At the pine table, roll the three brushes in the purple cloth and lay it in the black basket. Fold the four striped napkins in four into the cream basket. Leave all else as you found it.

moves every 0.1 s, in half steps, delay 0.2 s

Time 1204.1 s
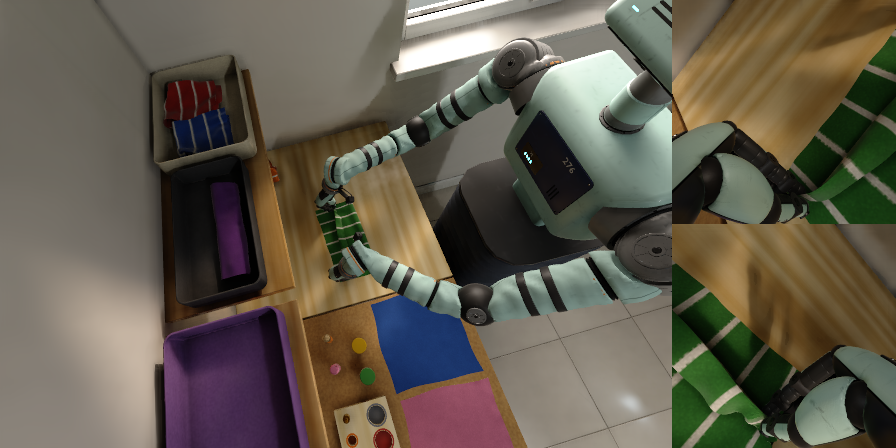C566 R480731367530595506407531480000t513534605i518544606m503543606e551685407 L490730307531595506593469517000t512469605i517458605m503461606e565671275

hold
hold
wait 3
Rt501512496m501496498 Li500508497
Rt501506498i499498499m501501499 Lt502492497i501502499m501499499
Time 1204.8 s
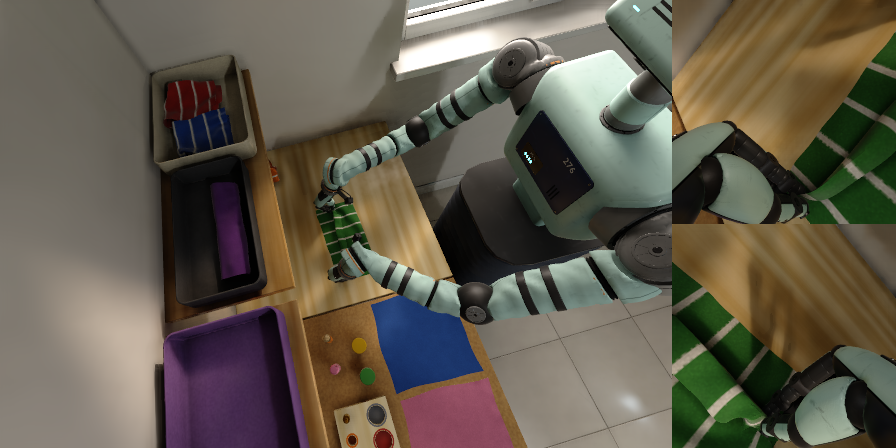C566 R479731366529595506407530480000t513534605i518544606m503543606e550685407 L489730307530595506594470517000t512469605i517458605m503461606e565671275

R503496499t500495499i500508500m501509500 L502496501t501503499i501491501m500486501
Rt500487499i499511499m500512499 Lt501510499i500485501m500484500
Rt500485499i500514499m500512499 Lt501511500i500483501m500485500
Rt500488500m500510500 Lt500509500i500486500m500490499
Rt500495500i500506500 Li500493499
Ri500502501m500503501
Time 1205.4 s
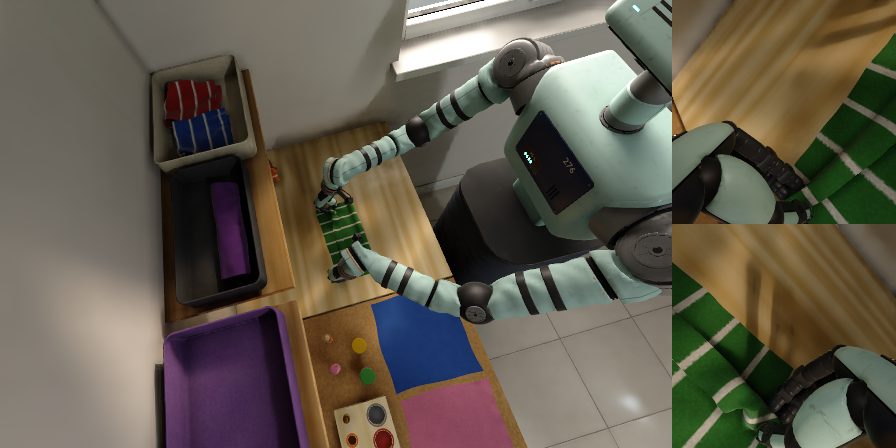C566 R479731366529595506407530480010t513528604i518551605m503551605e550685407 L489730307530595506594470517011t513474604i517451607m503449606e565671275

Li500500499
hold
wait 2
L503496499
R501494498 L503494499
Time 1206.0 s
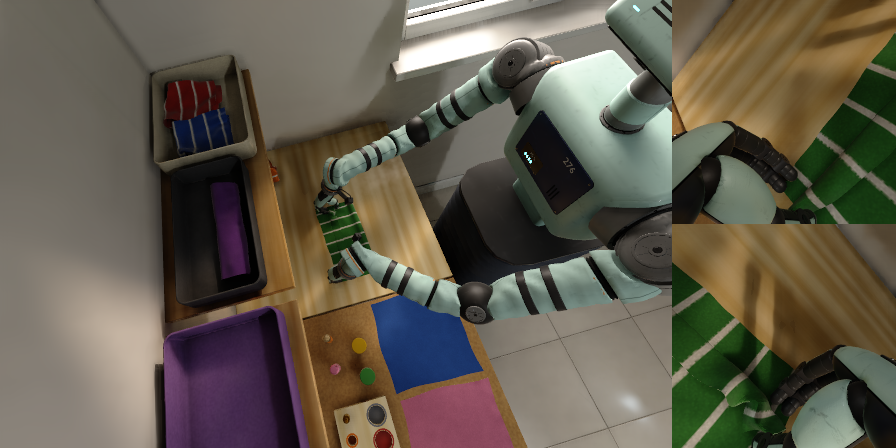C566 R479731366529595506407530480026t513520604i518559606m503559606e550685407 L489730307530595506594470517026t513480604i518441605m503441605e565671275

hold
hold
R502496501
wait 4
R503496499
hold
hold
R501482498499498504500 L499484497499500504500
R498470499497496508500 L497472495497502508500
